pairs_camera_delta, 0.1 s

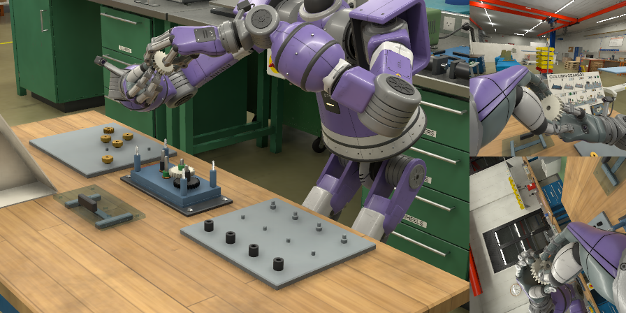R -163 -184 1612, 58 -48 -66, -7 78 -63, 18, tips 16 30 124, 23 61 124, 6 64 124, -10 43 55. L -145 -193 1599, -62 49 61, 76 20 62, 49, tips 15 -14 124, 23 -78 125, 7 -78 125, -10 -41 60. Base. Camera 662, 1 -94 -34

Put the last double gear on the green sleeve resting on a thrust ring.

R: position x=+0 y=+0 z=+0 grip=-14 thumb thumb_x=+0 thumb_y=+1 thumb_z=+0 index index_x=+0 index_y=+0 index_z=+0 middle middle_x=+0 middle_y=+0 middle_z=+0 ring ring_x=+0 ring_y=+0 ring_z=+0 | L: position x=+0 y=+0 z=+0 grip=-15 thumb thumb_x=+1 thumb_y=-14 thumb_z=-2 index index_x=-1 index_y=+7 index_z=-1 middle middle_x=+0 middle_y=+8 middle_z=-2 ring ring_x=+0 ring_y=-1 ring_z=-2 | base forward=+0 left=+0 turn_left=+0.0
